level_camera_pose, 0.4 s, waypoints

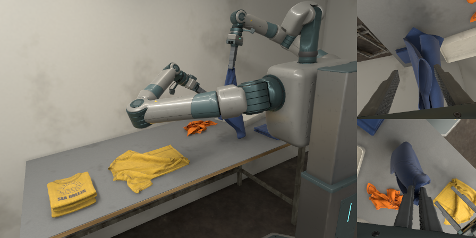R 280 221 1392, -17 98 -11, -51 -19 -84, 10. L 135 360 1308, 72 64 29, -38 1 92, 70. Base. Camera 665, -3 34 94, 100 8 0
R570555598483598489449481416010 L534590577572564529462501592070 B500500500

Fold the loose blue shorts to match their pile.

R570555598483598489449481416006 L538595582579554529465500594070
